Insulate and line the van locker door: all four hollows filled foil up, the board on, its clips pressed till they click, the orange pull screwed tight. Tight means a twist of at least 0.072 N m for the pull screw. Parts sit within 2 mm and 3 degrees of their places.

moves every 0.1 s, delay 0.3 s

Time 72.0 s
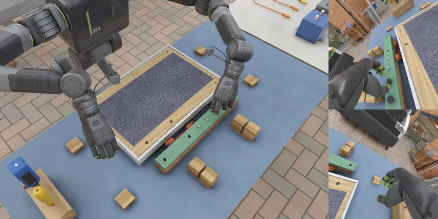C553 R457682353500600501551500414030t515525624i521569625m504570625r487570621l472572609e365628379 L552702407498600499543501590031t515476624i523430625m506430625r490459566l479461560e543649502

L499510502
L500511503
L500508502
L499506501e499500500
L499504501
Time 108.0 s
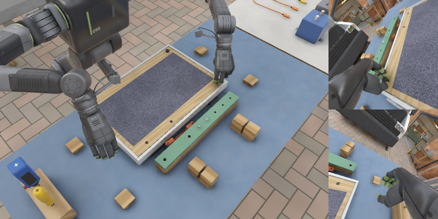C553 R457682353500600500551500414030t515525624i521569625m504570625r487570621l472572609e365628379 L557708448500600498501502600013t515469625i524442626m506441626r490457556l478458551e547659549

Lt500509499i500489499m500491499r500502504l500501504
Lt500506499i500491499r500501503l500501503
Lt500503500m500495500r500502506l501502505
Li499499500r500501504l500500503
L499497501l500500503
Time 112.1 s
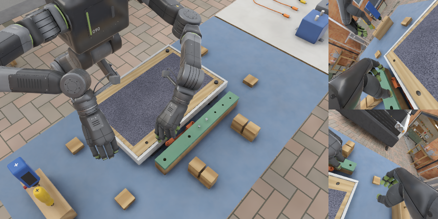C553 R457682353500600501551500414030t515525624i521569625m504570625r487570621l472572609e365628379 L506701375511599487576500565059t515503625i518402626m507456589r490460566l478461560e521658473

Lt500496501i499501500m500500499
L500505502t500489501i499506501
L500513501500499500500t500485501i500511501
L500519501t500487500i500514501
L499520501500499500500t500488500i500513500
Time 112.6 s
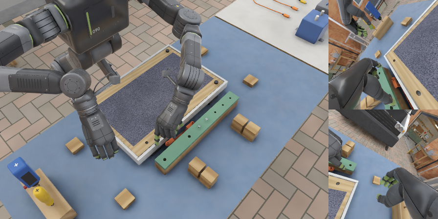C553 R457682353500600500551500414030t515525624i521569625m504570625r487570621l472572609e365628379 L506703375511599487576500565061t515504624i515399625m507456574r490460566l478461560e521658473

L500518501t500494500i500511500
L501515501t500495500i500505500e498504500
L501512501t500496500i500503500e498500499
L501510501t499500500i500501500e498501499
L500506501t500498500i500503500e498501499
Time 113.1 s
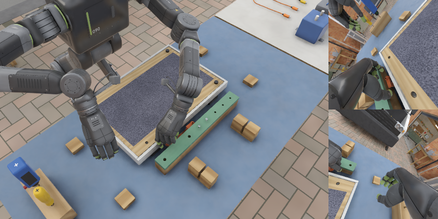C553 R457682353500600501551500414030t515525624i521569625m504570625r487570621l472572609e365628379 L506713375511599487575500566039t515490624i515416625m507456574r490460566l478461560e520663473

Lt500492500i500510500m500500498r500500498l501500498e498500499
Lt500499500i499500500m499500500r501500500l501500500
Lt500502500i500497500r500500501
Lm500500501r500500501l500500501
hold
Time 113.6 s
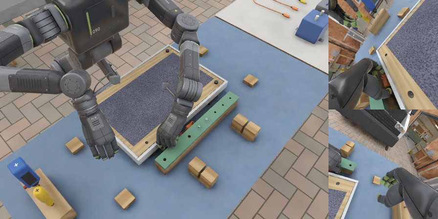C553 R457682353500600500551500414030t515525624i521569625m504570625r487570621l472572609e365628379 L506716375511599487575500566032t515485624i515421625m506456574r490460565l479461559e519663473

Lt500499500i500501500
L499499502t500494500i500505500
L498500502
L499501502i500505500
Lt500496500i500505500
Lt500496500i500505500
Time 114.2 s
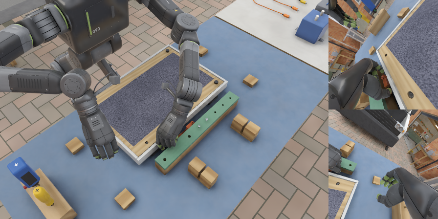C553 R457682353500600500551500414030t515525624i521569625m504570625r487570621l472572609e365628379 L505716375511599487575500566029t515483625i515422625m506456574r490460566l479461560e519663473

Lt500496500i500505500
Lt500496500i500505500
Lt500496500i500505500
Lt500498499i500502499
Lt500492498i501508498m500500498r500500498l500500498
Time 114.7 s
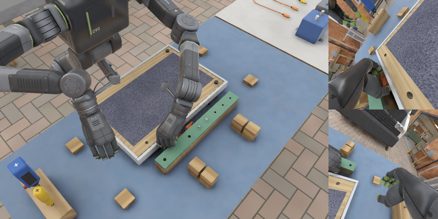C553 R457682353500600500551500414030t515525624i521569625m504570625r487570621l472572609e365628379 L506716375511599487575500566022t515479625i515429626m506456574r490460566l479461560e519664473

Lt501486497i502514497m500500497r500500497
Lt501484497i502515497m500500497r500500497l501500497
Lm500500497r500500497
Lt501484496i501515496m500500497r500500497l501499497
Lm500500497r500500497
Lm500500497r500500497l500500498
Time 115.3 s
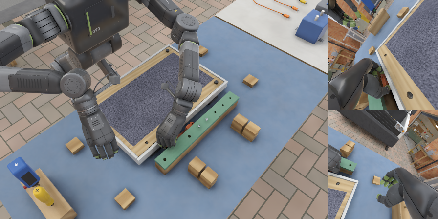C553 R457682353500600500551500414030t515525624i521569625m504570625r487570621l472572609e365628379 L506716375511599487575500566019t515477624i516430625m506456570r490460562l479461556e519664473

L499495502t501485497m500500497r500500497l500500498
L499489503e503492501
L500486503m500500497r500499498l500499498
L500485502t500492498i501507499
L499482502t499498500i500502501m500499498
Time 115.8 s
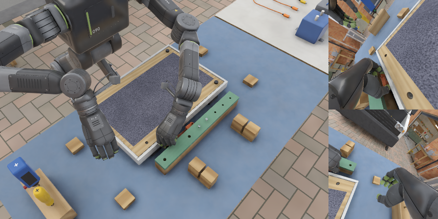C553 R457682353500600501551500414030t515525624i521569625m504570625r487570621l472572609e365628379 L505715375511599487575500566004t516467622i516441623m506456566r490460558l479460553e520662473

L499477502t500502501i500499501r499499499l500499499
L499473502t500500501i500500501
L500472501m500500501r499498500l500499500
L499476501t500497500i500503500
L499481501t499504501i499495501m500500503r500500502l500501502
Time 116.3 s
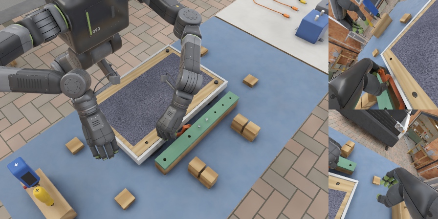C553 R457682353500600500551500414030t515525624i521569625m504570625r487570621l472572609e365628379 L505703375511599487575500566001t516465623i516442624m507455563r490459557l478459551e522657474

L501506501t499499502i500500502m500501511r500502509l501503508
Lt499499501
L500506502t500496500i500504500r500501506
Lt500494500i500506500
Li501506500
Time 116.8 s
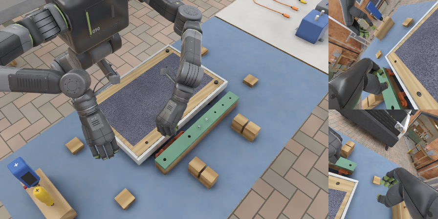C553 R457682353500600501551500414030t515525624i521569625m504570625r487570621l472572609e365628379 L505701375511599487575500566000t515464624i516442626m507457574r490460565l479461559e522656473

L497500499499500499500t500506500i500494499
L491504494497499498500t500514500i499486499
L486507490496498497500t500518500i498480500e494496495
L483507488496498496500t500519500i499481500e491493492
L483507488496498496500t500516500i500485500e489497490
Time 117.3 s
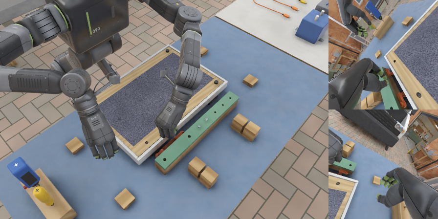C553 R457682353500600500551500414030t515525624i521569625m504570625r487570621l472572609e365628379 L503702373513598485574501567008t515470625i516437625m507457575r490460566l479461560e521656473

L485510488496498497500e488503491
L490512489497499497500
L496514493498499498500
L500515496
L502514498499500500500
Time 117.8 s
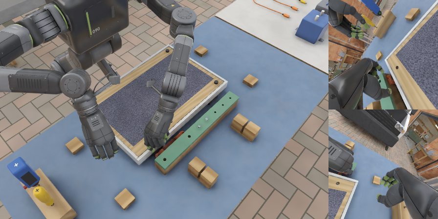C553 R457682353500600501551500414030t515525624i521569625m504570625r487570621l472572609e365628379 L496708366520596480572500569036t515488625i515419626m507457575r490460566l479461560e515655468

L502511499
L502509499
L501507499
L501506500
L501504500
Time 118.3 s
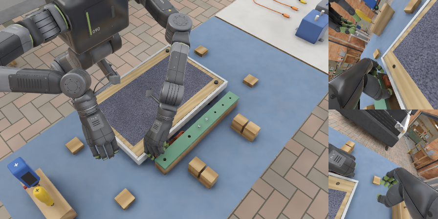C553 R457682353500600500551500414030t515525624i521569625m504570625r487570621l472572609e365628379 L497715364520596479572500570036t515489625i515418626m507457575r490460566l479461560e512660467

hold
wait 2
Lt500494500i500505500
hold
Li500505500
Lt500496500i500505500
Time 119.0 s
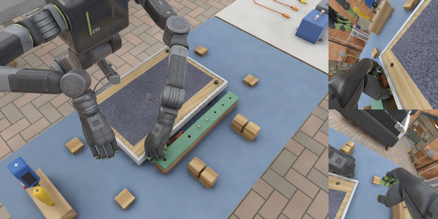C553 R457682353500600500551500414030t515525624i521569625m504570625r487570621l472572609e365628379 L497717364520596479572500570035t515487625i515419626m507457575r490460566l479461560e511661466

Lt500496500i500505500
Lt500496500i500505500
Lt500495500i500505500
Lt500495500i500505500
Lt500497499i500503499
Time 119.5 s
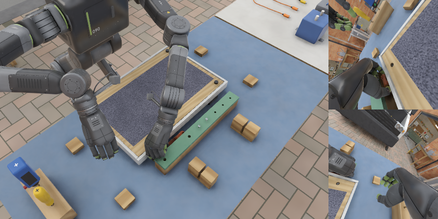C553 R457682353500600500551500414030t515525624i521569625m504570625r487570621l472572609e365628379 L497717364520596479572500570023t515480625i515428626m507457575r490460566l479461560e511661466

Lt500492498i501509498m500500498r500500498l500499499
Lt501486496i502514496m500500497r500500497l501500497
Lt501484496i502516496m500500497l501500497
Lt501484496m500500497r500500497l501500497
L500498502499500499500t500485497m500500497r500500497
L499498503498500498500t500488498i501513497m500500497l500500498
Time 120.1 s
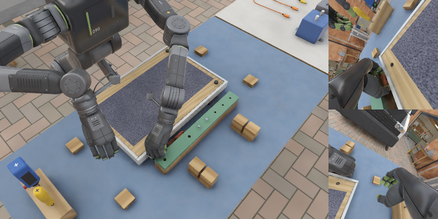C553 R457682353500600500551500414030t515525624i521569625m504570625r487570621l472572609e365628379 L497717364520596479572500570019t516477624i516431625m507457572r490460563l479461557e511661466

L498497504497500497500t500493499i501508499m500500497r500499497l500500498
L497496504497500497500t500494499i500506499m500500497l500499498
L498496503497500497500m500500497r500499498l500499498
L498495502r500499498
L499494502t500493499i501507499m500499498l500499499
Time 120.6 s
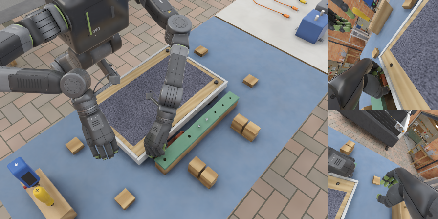C553 R457682353500600501551500414030t515525624i521569625m504570625r487570621l472572609e365628379 L497716364523594476572500570019t515478624i515431625m507456568r490460560l479461554e514660468

L500493501t500492499i501508499r500499499
L500494501
hold
Lt500495499i500504499
hold
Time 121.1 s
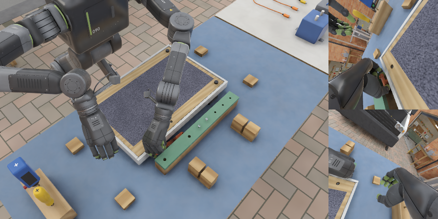C553 R457682353500600500551500414030t515525624i521569625m504570625r487570621l472572609e365628379 L496714364525593475572500570013t515474624i515435625m507456564r490458557l478459552e515659469

hold
Lt500497500i500503500
hold
Lt501497500
Lt501496499i501504499
Lt501495499
hold
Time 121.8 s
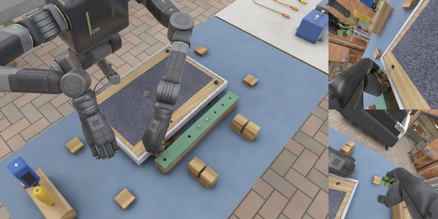C553 R457682353500600501551500414030t515525624i521569625m504570625r487570621l472572609e365628379 L496714364525593475572500570005t515468623i516441624m507456564r490458557l478459552e515659469

Lt500496499i500504499
Lt500496499i500505499
hold
Lt500495499r500499499
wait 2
L501496502498500502500
L502494503496500504500
L503492504494500506500
L504491505493500507500t500494499i501506499l500499499
L504490506492500508500e515506515
L504489507491500509500i501506498
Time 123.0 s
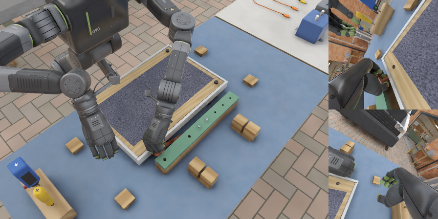C553 R457682353500600501551500414030t515525624i521569625m504570625r487570621l472572609e365628379 L497712365520593470572507569004t515467624i516441625m507456564r490457557l478459552e518660471

L504489508489500511500t500493498i501507498
L504489508488500511500
L505489508488500511500t501491498i501507498
L505490508489500511500t501493498
L504491508489500511500t501492498m500500499
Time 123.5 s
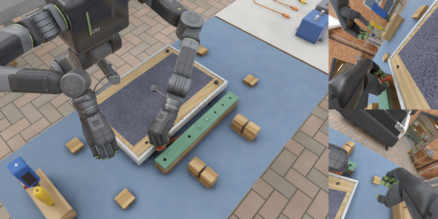C553 R457682353500600501551500414030t515525624i521569625m504570625r487570621l472572609e365628379 L498707367504588453568532566004t515467624i516441625m507456564r490457556l478458551e527667482

L504491506490500510500t501493498
L503491505492501508500
L502492504494500505500
L501496502497500503500
L500498501
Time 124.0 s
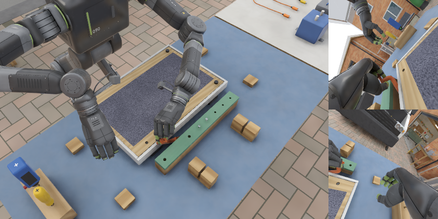C553 R457682353500600501551500414030t515525624i521569625m504570625r487570621l472572609e365628379 L500702370488577437560556557004t515467624i516441625m507456563r490457556l478458551e528680490

hold
hold
R504496506501502496500t500497500i500503500m500502500r500503500l500503500 L500493502499500501500
R508493511501504492500t500494500i500506500m500506500r500506500l500506500 L501487503498500502500
R512490517502506488500 L502484503497500502500e503496502
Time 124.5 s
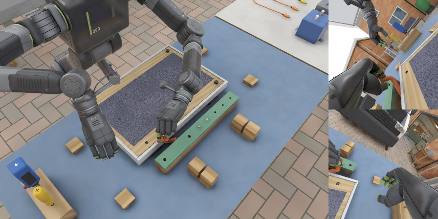C553 R457682353500600501551500414030t515525624i521569625m504570625r487570621l472572609e365628379 L500701370486575435558559556004t515467624i516441625m507456563r490457556l478458551e528682491

R515488521503508485500 L501484502497500502500
R517487524504510483500 L501484503497500503500
R517487525504510482500 L502483504496500504500
R519486528503510481500 L503481503495500504500
R519486529503510481500 L504478503495500505500
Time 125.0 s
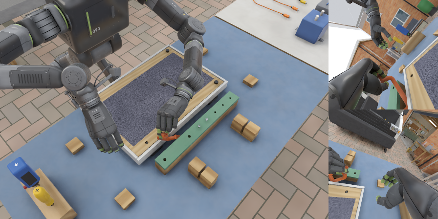C553 R465677362524597504538494408041t515519624i521575625m504575626r487576622l472577609e364629379 L501694370483571432556564553004t515467624i516442625m507456563r490457556l478458551e529681492

R519486528504510481500 L504477504495500506500
R519486527505510480500e515498497 L505477506495500506500
R519487527504511480500e520496496 L508478508496501508500
R519488527504511481500 L513479511496503511500
R520487527504510481500 L519480515497504513500
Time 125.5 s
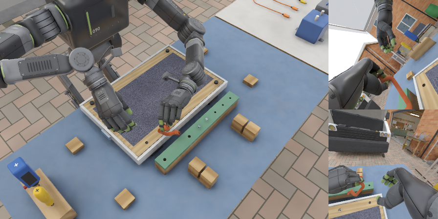C553 R477669376557582502517490402041t515519624i521575625m504575626r487576622l472577609e369629378 L503683371476563426549574547004t515467624i516442625m507456563r490457556l478458551e529683494

R520486527504510481500 L522478517498504514500
R520488528504510481500 L524479518499505515500e503500506
R520489527504510481500 L524480517499505516500e502498504
R520490524504510482500 L523479516499505516500e501499502
R520491522503509483500 L522479516499505515500e501500501
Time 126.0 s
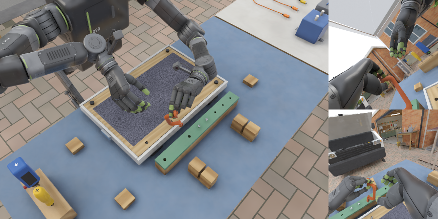C553 R489662389582557493495495400041t515519624i521575625m504576626r487576621l472577609e386628375 L512672378457552426533585541004t515467624i516442625m507456563r490457556l478458551e529686498

R520495516502507488500 L522480515498505515500e501499500
R519498510502504492500 L521480515498505515500
R518502505501502495500 L518480515499505515500
R517503501500501497500 L515482514499504514500e496503497
R514503499500501499500 L511487510499503510500e495504496
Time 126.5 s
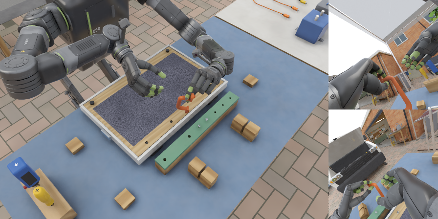C553 R499657398592536483481503402041t515519624i521575625m504576626r487576621l472577609e409630377 L522662386440536429512592537004t515467624i516442625m507456563r490457556l478458551e530685499

R510502499 L507492506499503507500
R505502500 L503495504
L500497502500500501500
hold
hold
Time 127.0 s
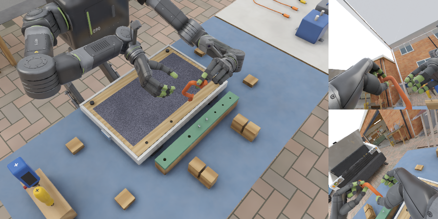C553 R507659398593533482479505402041t515519624i521575625m504576626r487576621l472577609e415632378 L528655391429522433496594535004t515467624i516442625m507456563r490457556l478458551e529686498

hold
R507501499t500503500i500497500m500497500r500497500l500498500
R515504497501499499500t501504500i500498500m500499500r500495500l500495500
R519506497502499499500t501515498i500493499m500496499r500496500l500496500
R518505497t500501500i500499500m500499500
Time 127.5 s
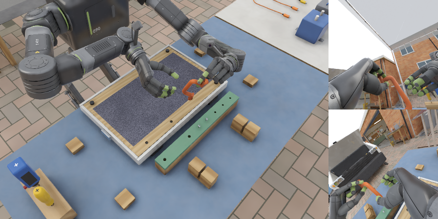C553 R508660398593533482479505402040t515519624i521574625m504575626r487575622l472577609e416632379 L528655391429522433496594535004t515467624i516442625m507456563r490457556l478458551e529686498

R514503498t501510498i500493499m500495499
R509502499t500495501i500500501m500498500
R503501500i500501500
R500500501
Ri500501500
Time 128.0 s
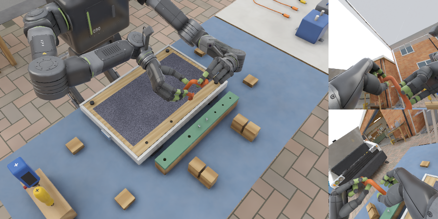C553 R517663396593532483480507402024t516529623i521568625m504570625r487571621l472573609e420634380 L528655391429522433496594535004t515467624i516442625m507456563r490457556l478458551e529686498

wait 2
Rt500505500i500495500m500496500r500495500l500495500
hold
Ri500495500m500496500r500495500l500495500
Rt500504500i500495500m500496500r500495500l500495500
Rt500504500i500495500m500496500r500495500l500495500
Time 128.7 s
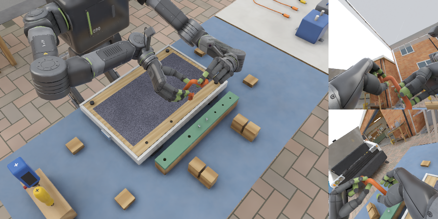C553 R518663396593532483480507402024t515528624i521566625m504567625r487567621l473569609e421635380 L528655391429522433496594535004t515467624i516442625m507456563r490457556l478458551e529686498

Ri500495500m500495500r500495500l500494500
Rt499504500i500495500m500495500r500495500l500494500
Rt499504500i500495500m500495500r500495500l500494500
Rt500499500i500499500m500495500r500495500l500494500
Rm500495500r500495500l500494500
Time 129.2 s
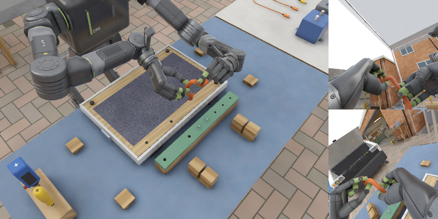C553 R518663396593532483480507402013t515532625i521560626m504560625r487559622l472560609e421635380 L528655391429522433496594535004t515467624i516442625m507456563r490457556l478458551e529686498

Rm500495500r500495500
Rt500506499i500496499m500500499 Lt503493498i501506498
Rt500513497i500493498m500500499
Rt501519494i500491497m500498498
Rt501519494i499490497r501497499
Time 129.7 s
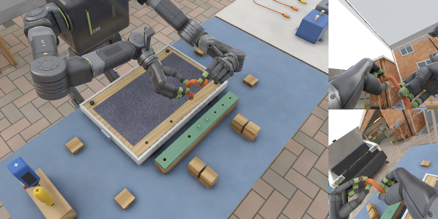C553 R517663396593532483480507402011t515531625i521558626m504556625r487552622l473553609e421635380 L528655391429522433496594535004t515467624i516442625m507456563r490457556l478458551e529686498

Rm501495498r501496498
Ri499489496
hold
hold
Lt501496499i500503499
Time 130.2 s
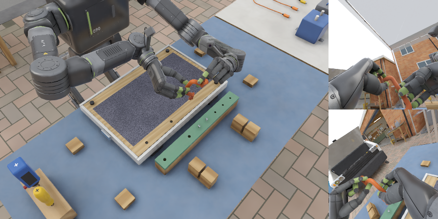C553 R517663396593532483480506402009t515533624i521558626m504556625r488552622l473553609e421635380 L528655391429522433496594535004t516467624i516442625m507456563r490457556l478458551e529686498

Lt499500500i500500501
Lt500501500i500499500
Lt500502500i500499500
Lt501502500i500498499
Lt501503500i500497500
Lt500508500i499491500m500500503r500501502l501502502
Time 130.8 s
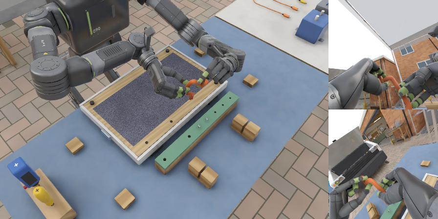C553 R517663396593532483480506402009t516533624i521557626m505555625r488552622l473553609e421635380 L528655391429522433496594535006t515468624i516440626m507456563r490457556l478458551e529686498

Lt499513500i499485500m500501504r500503504l500501503
Lm500502505r500502506l500502505
Lm499501507
Lm499500506
Lm500499505r500500502l501500502
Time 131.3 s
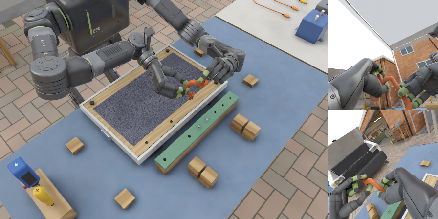C553 R518663396593532483480507402009t516533624i521558626m505555625r488552621l473553609e421635380 L528655391429522433496594535025t515481624i515426625m507457567r490460560l478460554e529686498

Lr500500502
Lr500500502l500500502
Rm500497499r500498499 L502497505r500500502l500500502
L507494511
L510492517
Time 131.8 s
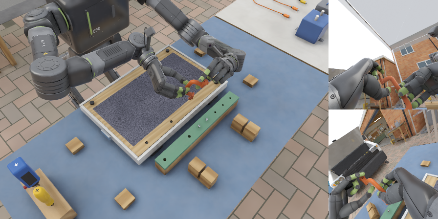C553 R518663396593532483480507402009t516533624i521558626m505555625r488552621l473553609e421635380 L528655391429522433496594535028t515483624i515424625m506457574r490460564l479461558e529686498

L511491520
L512493520501500500500
L513495521503498499500e506501514
R497501499498497503500 L516501524508495496500e511500526
R493505498495493508500 L519511529516491494500
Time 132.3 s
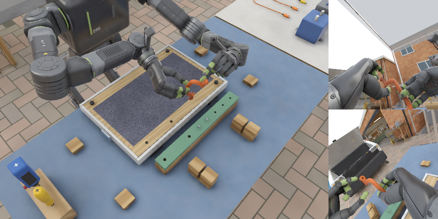C553 R518663396593532483480506402009t516533624i521558626m504556625r487552622l473553609e421635380 L534652399429522433496593536028t515483624i515424625m507456574r490460566l478461560e533686504

R489508496492489513500 L521519533522488492500
R487509494489486518500e475484495 L523523536525486490500
R485510493488484520500e471482495 L525525536527485489500
R483511491487484521500e471483496 L528525535528485488500
R484512491487484521500 L528524533528485489500
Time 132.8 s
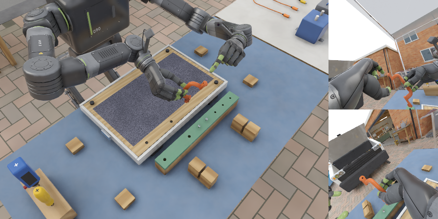C553 R515666395589544491492496400009t516533624i521558626m504556625r487552622l473553609e412631378 L544659414443547432498581558028t515483624i515424625m507456574r490460566l478461560e542681528

R485513491487483521500 L527524533528484489500
R486513492488483521500 L527526534528484489500
R487513492487484522500 L528526533528484489500
R487513493487484521500 L526525530527485489500
R487513494487483521500e496481507 L524524526525486490500
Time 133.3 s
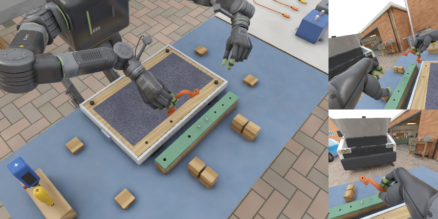C553 R506675391566575501529476407009t516533624i521558626m504556625r487552622l473553609e399623377 L561674435475586456489543590028t515483624i515424625m507456574r490460566l478461560e547663548

R487513493487483521500e499486506 L519520520520489492500
R487513494487484521500e500493503 L513513514514493494500
R488515495488485519500e502498501 L507507508509496496500
R490516497491488515500e504504499 L502502503504498498500
R492518499494492511500e505509497
